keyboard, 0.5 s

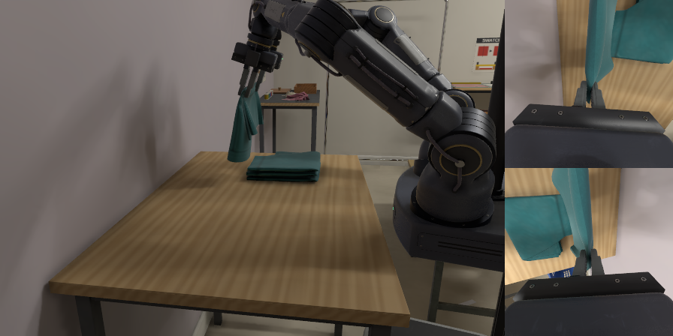R 4 112 1225, -32 95 6, -93 -32 16, 8. L -24 113 1070, -31 95 5, 93 32 -16, 8. Base. Camera 381, -1 30 96, 100 2 0

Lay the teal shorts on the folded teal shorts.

R> a10 f4 w36 j2 x2 L> a9 f4 w37 j2 x4
